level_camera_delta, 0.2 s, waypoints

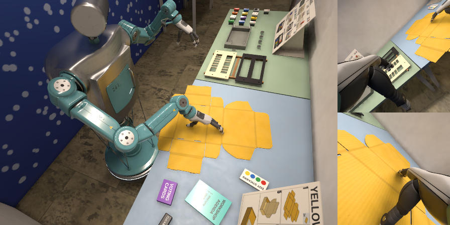R 91 809 576, 6 100 -2, 96 -6 -27, 96, tips 14 -37 106, 25 131 110, 4 137 115. L 40 621 1084, 0 100 0, -92 0 39, 96, tips 15 12 123, 21 -106 124, 4 -106 125. Base. Camera 1590, -8 75 65, 99 11 0

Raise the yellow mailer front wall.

R491506502499502499500t501500501i500500500m500498502 L500500500
